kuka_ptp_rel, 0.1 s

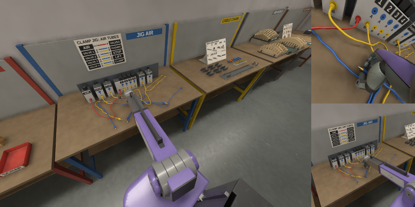R joints 15 77 197 -11 -48 30, 775 -202 -1, -5 13 -99, 78 -61 -12, 7, tips 18 29 104, 18 66 105, 6 37 86, -9 31 79, -18 32 71. Torso joints 708. Base. Camera 16 118 838, 51 -45 -73, -66 -75 0

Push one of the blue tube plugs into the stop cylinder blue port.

PTP_REL {A1 0.04, A2 0.02, A3 -0.3, A4 0.03, A5 -0.01, A6 -0.06}
GRIP(8.2)
